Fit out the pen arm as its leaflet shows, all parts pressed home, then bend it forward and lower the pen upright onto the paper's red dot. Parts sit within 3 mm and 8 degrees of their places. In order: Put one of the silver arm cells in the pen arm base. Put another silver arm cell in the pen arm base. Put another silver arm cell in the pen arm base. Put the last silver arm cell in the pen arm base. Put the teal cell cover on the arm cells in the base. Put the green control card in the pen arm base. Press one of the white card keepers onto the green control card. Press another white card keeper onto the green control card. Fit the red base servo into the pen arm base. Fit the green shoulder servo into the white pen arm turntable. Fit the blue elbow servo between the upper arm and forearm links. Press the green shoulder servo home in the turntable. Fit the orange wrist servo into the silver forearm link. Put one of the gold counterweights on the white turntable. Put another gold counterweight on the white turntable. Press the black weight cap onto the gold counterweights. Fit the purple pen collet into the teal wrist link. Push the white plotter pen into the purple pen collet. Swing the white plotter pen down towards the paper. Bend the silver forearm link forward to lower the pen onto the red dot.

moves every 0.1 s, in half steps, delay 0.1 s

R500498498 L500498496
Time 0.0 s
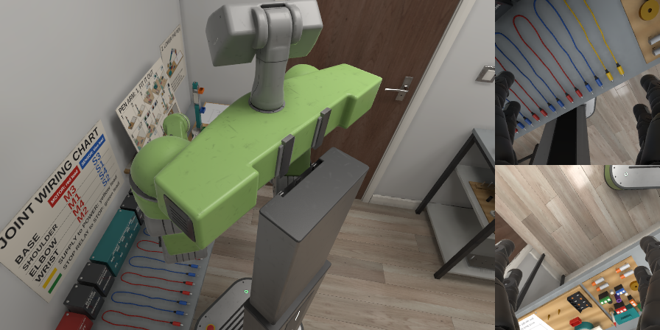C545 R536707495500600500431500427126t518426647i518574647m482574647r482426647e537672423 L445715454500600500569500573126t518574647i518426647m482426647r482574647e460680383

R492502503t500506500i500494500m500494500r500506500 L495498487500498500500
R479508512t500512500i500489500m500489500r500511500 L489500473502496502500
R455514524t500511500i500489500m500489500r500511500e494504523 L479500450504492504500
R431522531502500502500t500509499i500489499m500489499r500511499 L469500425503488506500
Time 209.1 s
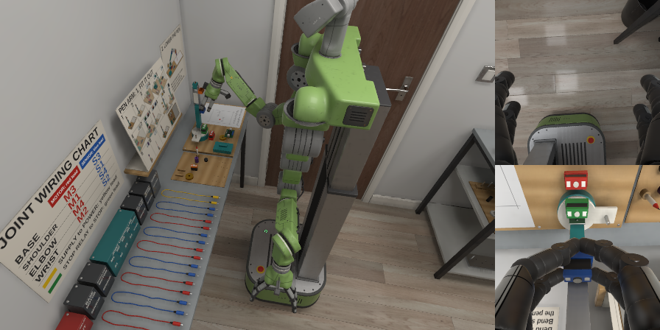C545 R454716575464593506483500401000t518498646i518507646m482520646r482479646e533699538 L533761351492594466403501524126t518574647i518426647m482426647r482574647e550716447

R502510498
R502510498
hold
hold
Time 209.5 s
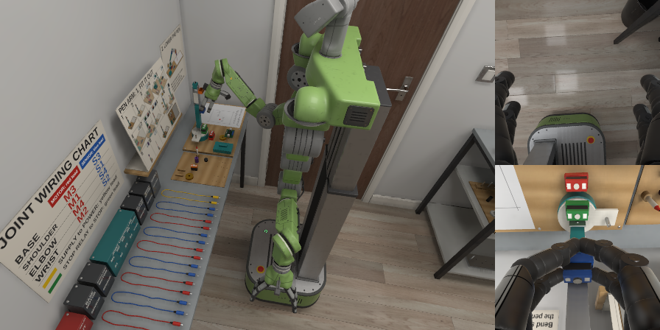C545 R454717575464593507483501401000t518498646i518507646m482520646r482479646e533700538 L533761351492594466403500524126t518574647i518426647m482426647r482574647e550716447

R502504500
R502500498t500522486i500469479r500533484
Rt500512492i500479487m500475490r500525490
Rt500492498i500501497m500492497r500508497
R502500500t500479501i500518501m500505501r500496501
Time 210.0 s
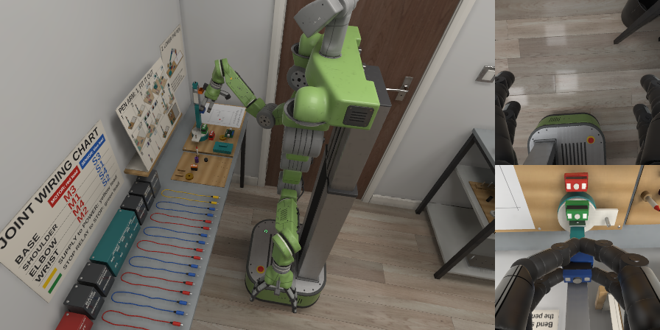C545 R454717575464593507483501401000t518498646i518507646m482520646r482479646e533700538 L533761351492594466403500524126t518574647i518426647m482426647r482574647e550716447

Ri500520502m500507501r500494501
Rt500483502m500507501r500494501
hold
Rm500501500r500499500
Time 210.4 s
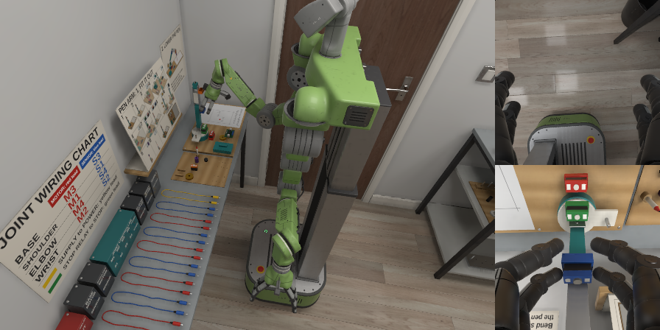C545 R454717575464593506484500401030t518477647i518524647m482526647r482474647e533700538 L533761351492594466403500524126t518574647i518426647m482426647r482574647e550716447

hold
R502498498i500501500
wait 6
R502496498
R504480498
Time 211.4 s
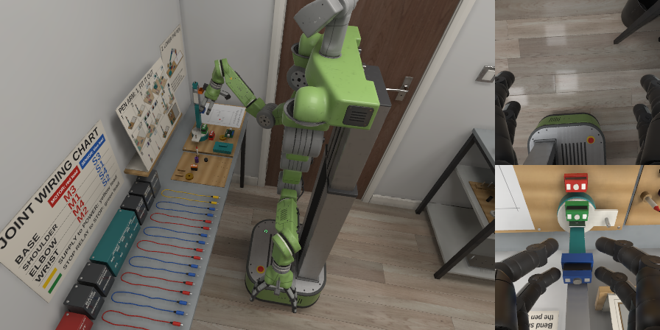C545 R454717575464593506484500401038t518473647i518527647m482527647r482472647e533700538 L533761351492594466403501524126t518574647i518426647m482426647r482574647e550716447

R508474499
R525506494502500504500
R537552494499500506500t500503500i500497500m500497500r500503500
R530586501499500506500t500505500i500495500m500495500r500505500
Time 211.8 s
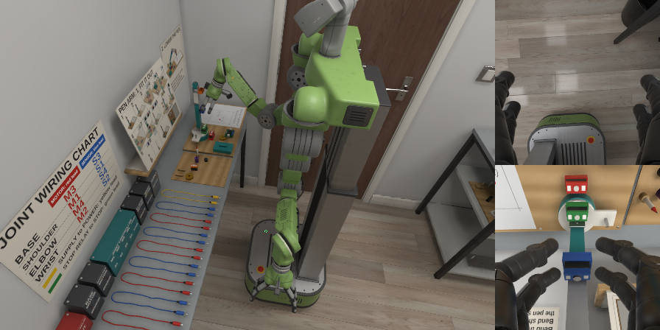C545 R456716575463593507483501401038t518473647i518527647m482527647r482472647e535700537 L533761351492594466403501524126t518574647i518426647m482426647r482574647e550716447

R513600509t500505500i500495500m500495500r500505500
R493596509500500502500t500505500i500495500m500495500r500505500
R480582504500500502500t500505500i500495500m500495500r500505500
R474560497t500505500i500495500m500495500r500505500
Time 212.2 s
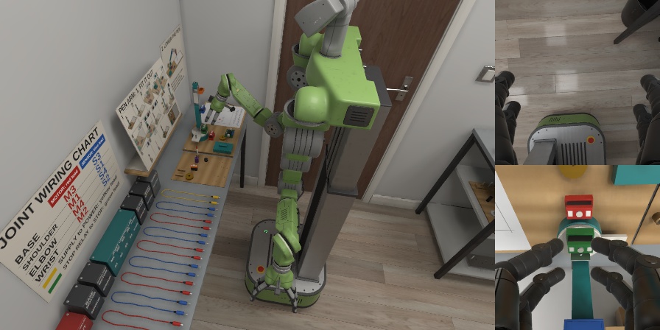C545 R459737576461592506484500401026t518479647i518521647m482522647r482478647e542708534 L533761351492594466403500524126t518574647i518426647m482426647r482574647e550716447

R478540494t500505500i500495500m500495500r500505500
R489520493t500505500i500495500m500495500r500505500
R496506496t500505500i500495500m500495500r500505500
Rt500505500i500495500m500495500r500505500
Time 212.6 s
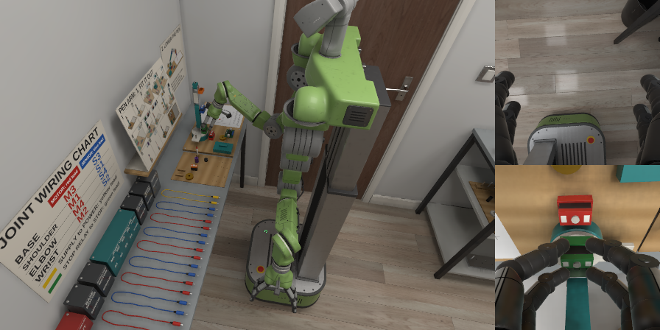C545 R455745575461592506484500401014t518486647i518516647m482516647r482484647e542710533 L533761351492594466403501524126t518574647i518426647m482426647r482574647e550716447

Rt500505500i500495500m500495500r500505500
Rt500505500i500495500m500495500r500506500
Rt500505500i500494500m500495500r500506500
R502498500t500505500i500494500m500495500r500506500
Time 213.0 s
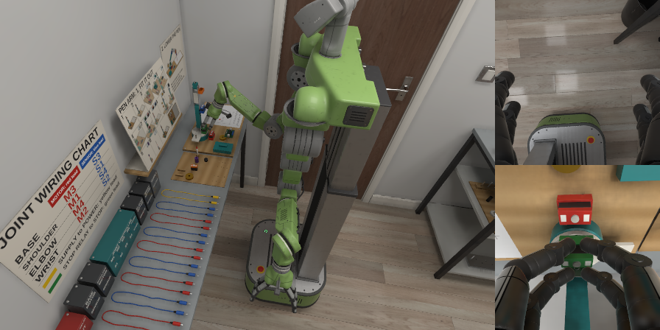C545 R455744575460592506484500401002t518492647i518510647m482510647r482490647e542710533 L533761351492594466403500524126t518574647i518426647m482426647r482574647e550716447

R502500500i500495500m500495500r500505500
R502504500t500504499i500494498m500495498r500506498
R502506500t500512494i500482491m500484492r500517492
R502510500t500518490i500474485m500475486r500525486
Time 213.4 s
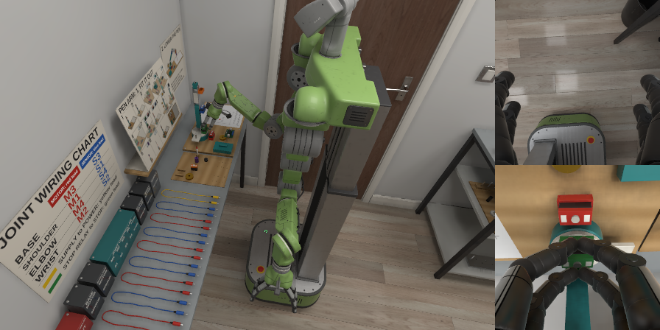C545 R454745575460591506484500401000t518494647i518507648m482507647r482494647e542711533 L533761351492594466403500524126t518574647i518426647m482426647r482574647e550716447

R502512500t500525484i500465476m500466477r500534477
R502512498500500500500
R502514498t500524485m500467478
hold
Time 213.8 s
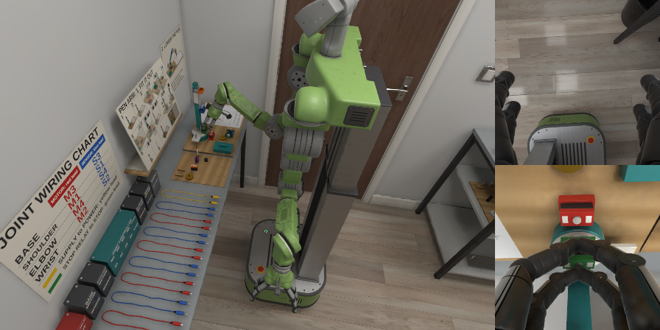C545 R455745576459591507484500401000t518496646i518506647m482505646r482496646e543711533 L533761351492594466403500524126t518574647i518426647m482426647r482574647e550716447

hold
R502506498t500523486i500466477m500468479r500532478
R502498498t500515491i500475485m500477486r500523486
R502494498t500499497i500495495m500497496r500503496
R502490496t500487500i500510499m500511500r500488500
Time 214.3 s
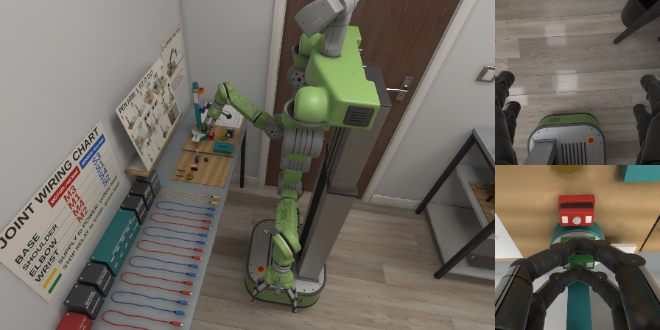C545 R455745576459591507484500401000t518496646i518506647m482505646r482496646e543711533 L533761351492594466403500524126t518574647i518426647m482426647r482574647e550716447

R505482490500494498500t500487501i500513500m500512501r500487501
R508478479502484498500t500496502i500506502m500505502r500494502
R517486453503464494500t500496501i500506501m500506501r500494501
R525500426503444490500t500492500i500509500m500509500r500491500
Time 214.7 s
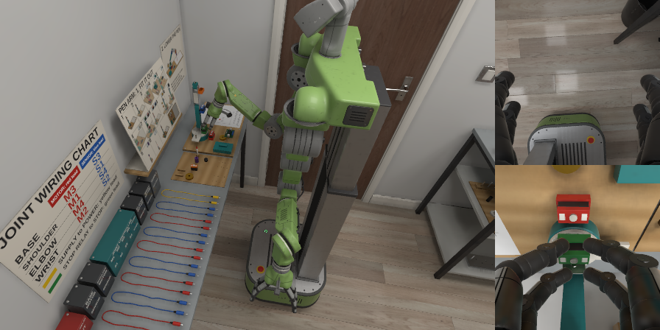C545 R455742573460592505488501401014t518484647i518515646m482515646r482485646e542710533 L533761351492594466403501524126t518574647i518426647m482426647r482574647e550716447

R531506409505430488500t500486500i500514500m500515500r500486500
R532506399505422488500m500512500
R526506396503418488500
R516508395501418490500
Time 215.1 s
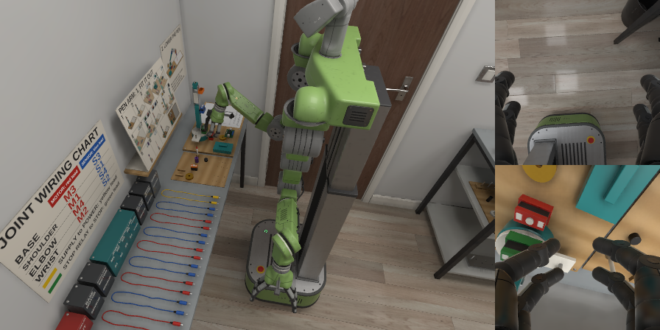C545 R460743558467594494527503404033t518475647i518524646m482524646r482476647e546710529 L533761351492594466403501524126t518574647i518426647m482426647r482574647e550716447

R496510397499418492500t500499500
R474510401498418496500i500501500
R447508408494422499500
R430510415492428501500
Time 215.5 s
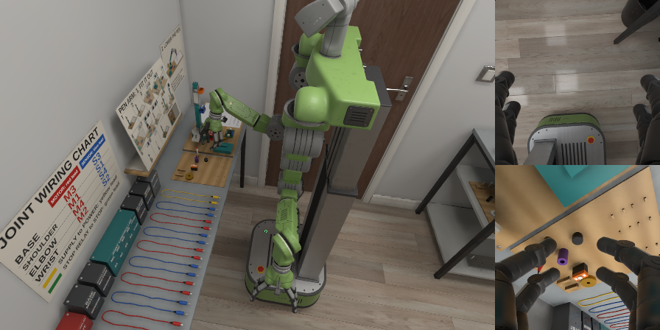C545 R460745534483596478581501441041t518471647i518528647m482529646r482471647e542707527 L533761351492594466403500524126t518574647i518426647m482426647r482574647e550716447

R427516428490436501500
R433524443492446503500
R455532469494466503500
R478534494498484504500
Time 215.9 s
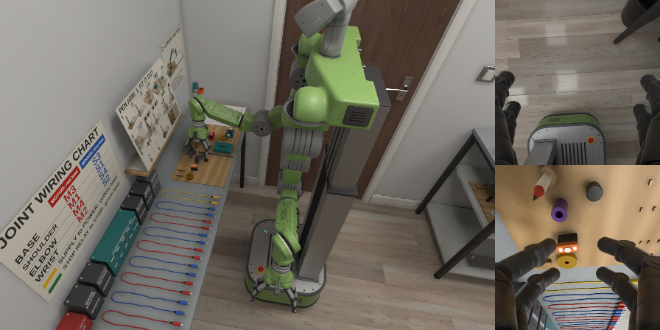C545 R448748520495595468598499480042t518471647i518529647m482529646r482471647e524702527 L533761351492594466403501524126t518574647i518426647m482426647r482574647e550716447

R495522506
hold
hold
R500500500
